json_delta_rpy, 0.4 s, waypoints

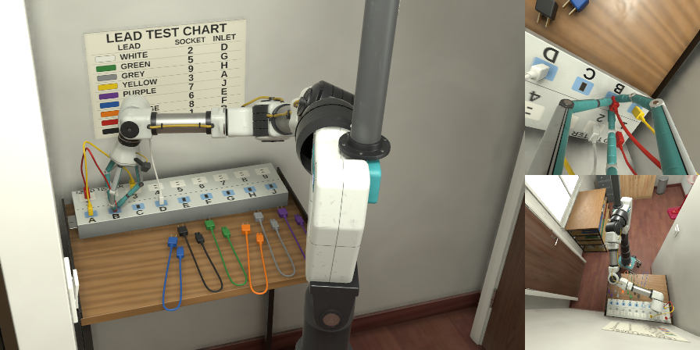R 568 -561 891, 23 8 -97, 91 34 24, 13, tips 0 -8 197, 13 5 199, -15 7 199. Base. Camera 118 1087 2116, 2 -83 -56, -100 -5 3

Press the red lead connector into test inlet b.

{"arm": {"position": {"x": -0.3, "y": 0.2, "z": -12.8}, "rotation": {"roll": 0.0, "pitch": 0.1, "yaw": 0.0}, "grip": 0.16, "thumb": {"thumb_x": 0.0, "thumb_y": 20.0, "thumb_z": -9.0}, "index": {"index_x": -35.0, "index_y": -18.0, "index_z": -18.0}, "middle": {"middle_x": 35.0, "middle_y": -18.0, "middle_z": -17.0}}, "base": {"forward": 0.0, "left": -0.2, "turn_left": 0.0}}
